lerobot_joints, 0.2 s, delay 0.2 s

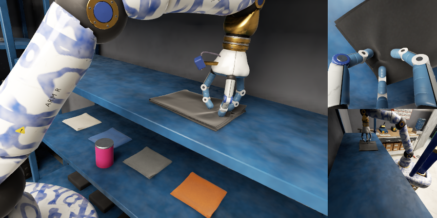R joints -13 26 14 61 -6 93 -50, 525 182 1240, -1 0 -100, 27 96 0, 40, tips 0 -29 146, 24 14 146, -24 14 146. Torso joints 591. Camera 295 -276 1424, 15 91 -39, 99 -13 10
{"j1.pos": -12.8, "j2.pos": 26.3, "j3.pos": 14.0, "j4.pos": 61.2, "j5.pos": -5.8, "j6.pos": 93.5, "j7.pos": -49.5, "grip.pos": 28, "thumb_x.pos": 0.0, "thumb_y.pos": -28.9, "thumb_z.pos": 146.1, "index_x.pos": 23.9, "index_y.pos": 13.7, "index_z.pos": 146.4, "middle_x.pos": -24.3, "middle_y.pos": 13.9, "middle_z.pos": 146.4, "t1.pos": 591.3}

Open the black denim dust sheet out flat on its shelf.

{"j1.pos": -12.6, "j2.pos": 26.2, "j3.pos": 14.0, "j4.pos": 61.7, "j5.pos": -5.8, "j6.pos": 93.0, "j7.pos": -49.7, "grip.pos": 29, "thumb_x.pos": 0.0, "thumb_y.pos": -28.7, "thumb_z.pos": 147.1, "index_x.pos": 25.2, "index_y.pos": 13.9, "index_z.pos": 146.6, "middle_x.pos": -24.7, "middle_y.pos": 14.3, "middle_z.pos": 147.0, "t1.pos": 591.3}
